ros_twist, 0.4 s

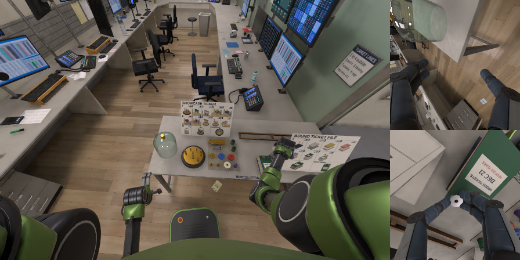R 450 -601 88, -2 4 -100, -54 84 5, 15, tips 0 -16 145, 12 17 146, -12 16 146. L 326 241 146, 70 7 -71, -71 -6 -70, 98, tips 0 58 145, 12 -57 146, -12 -57 147. Base. Camera 105 -8 959, 58 -5 -81, -9 -100 0

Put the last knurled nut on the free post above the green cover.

right_twist: {linear: {x: -0.002, y: 0.000, z: -0.014}, angular: {x: 0.00, y: 0.00, z: -0.24}}
right_gripper: {position: 0.000}
right_thumb: {thumb_x: 0.000, thumb_y: 0.019, thumb_z: -0.010}
right_index: {index_x: 0.000, index_y: -0.016, index_z: -0.008}
right_middle: {middle_x: 0.000, middle_y: -0.016, middle_z: -0.008}
left_twist: {linear: {x: 0.000, y: 0.000, z: 0.000}, angular: {x: 0.00, y: 0.00, z: 0.00}}
left_gripper: {position: 0.099}
left_thumb: {thumb_x: 0.000, thumb_y: 0.000, thumb_z: 0.000}
left_index: {index_x: 0.000, index_y: 0.000, index_z: 0.000}
left_middle: {middle_x: 0.000, middle_y: 0.000, middle_z: 0.000}
cmd_vel: {linear: {x: 0.000, y: 0.000}, angular: {z: 0.000}}
